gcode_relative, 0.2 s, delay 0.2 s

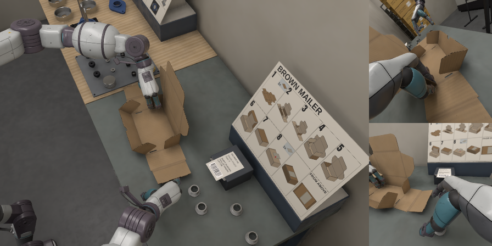R 652 -261 69, 5 59 -81, 100 -3 4, 69, tips 22 -3 153, 21 118 155, 8 55 94. L 784 130 24, 8 -8 -99, 8 99 -7, 0, tips 21 -47 152, 32 -62 154, 6 -67 154. Base. Camera 487 -785 1201, 26 53 -81, 90 -44 0

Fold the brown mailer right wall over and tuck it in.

T1 G91 G1 X-2.3 Y3.1 Z-19.9 A1.1 B0.7 C-0.5 S68.0
T2 G91 G1 X0.0 Y0.0 Z0.0 A0.0 B0.0 C0.0 S0.1
